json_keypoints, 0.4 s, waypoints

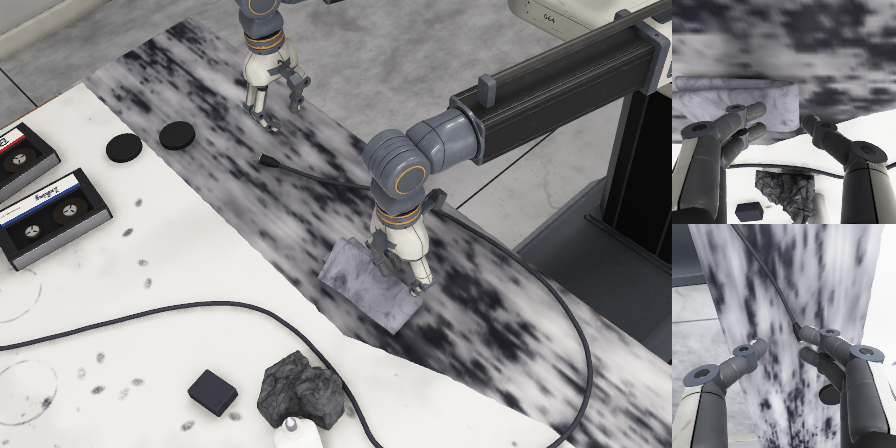R 645 -322 139, 0 0 -100, 100 -4 0, 30, tips 0 -24 146, 12 23 146, -12 23 147. L 711 32 89, 1 -1 -100, 6 100 -1, 34, tips 0 27 146, 12 -25 146, -12 -25 147. Camera 1142 540 1056, -34 -53 -78, -75 65 -11
{"right": {"points": [645.5, -322.0, 258.9, 620.0, -320.5, 139.0, 670.3, -322.7, 138.9], "thumb": [0.0, -24.4, 145.7], "index": [11.5, 23.0, 146.5], "middle": [-11.5, 22.9, 146.5]}, "left": {"points": [710.7, 33.6, 208.6, 712.9, 59.2, 88.3, 709.8, 5.0, 89.0], "thumb": [0.0, 26.5, 145.6], "index": [11.5, -24.8, 146.5], "middle": [-11.5, -25.0, 146.7]}}

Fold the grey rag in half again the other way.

{"right": {"points": [662.2, -277.3, 252.2, 645.2, -280.9, 130.9, 692.6, -264.1, 134.2], "thumb": [0.0, -24.2, 145.6], "index": [11.5, 23.8, 146.3], "middle": [-11.5, 22.8, 146.5]}, "left": {"points": [710.8, 33.1, 208.7, 713.1, 59.2, 88.4, 710.0, 4.6, 89.0], "thumb": [0.0, 26.5, 145.8], "index": [11.5, -25.2, 146.8], "middle": [-11.5, -25.7, 146.7]}}
